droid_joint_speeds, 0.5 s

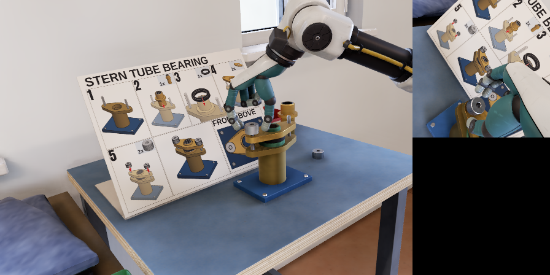R joints -4 24 122 9 -83 28, 412 -338 152, 0 1 -100, 96 -29 0, 41, tips 15 19 124, 24 74 125, 7 75 125, -10 40 65, -21 39 59. Torso joints 457. Base. Camera 340 350 383, 22 -91 -34, -98 -20 -9

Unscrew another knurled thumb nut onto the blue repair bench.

[0.17, -0.40, -0.15, -0.68, -0.25, 0.37, 0.57, 0.000, 0.000, 0.000, 0.000, 0.000, 0.000, 0.000, 0.000, 0.000, 0.000, 0.000, 0.000, 0.000, 0.000, 0.000, 0.000, 0.000, 0.000, 0.000]
